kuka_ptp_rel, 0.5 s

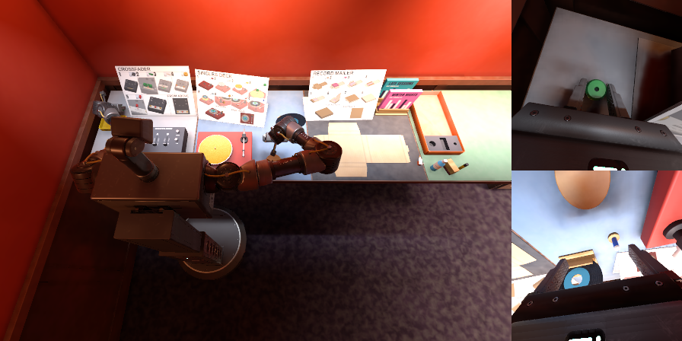R joints 103 81 -118 128 -57 -25 130, 428 -460 126, 42 0 -91, 0 100 0, 110. L joints 53 4 59 51 19 -60 104, 728 526 18, 64 0 -77, 0 -100 0, 36. Torso joints 806. Base. Camera -271 -370 1273, 41 1 -91, 1 -100 -1

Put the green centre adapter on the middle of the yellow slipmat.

R: PTP_REL {A1 -0.01, A2 0.04, A3 0.00, A4 -0.01, A5 0.03, A6 0.01, A7 -0.05}
L: PTP_REL {A1 0.41, A2 -0.51, A3 -2.10, A4 2.99, A5 2.47, A6 -2.86, A7 -0.52}
L: GRIP(0.0)
